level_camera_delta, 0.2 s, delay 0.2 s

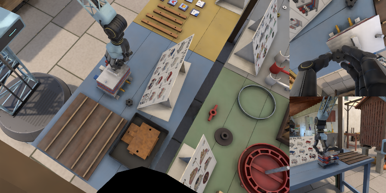R -106 1081 702, 0 100 0, -88 0 -47, 33, tips 0 -28 176, 30 20 177, 0 29 179, -30 21 177. Base. Camera 1222, 3 91 41, 100 -3 0

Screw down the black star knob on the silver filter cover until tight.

R499501501501567500484t500508497i500499499m500489496r500499500 B500500501
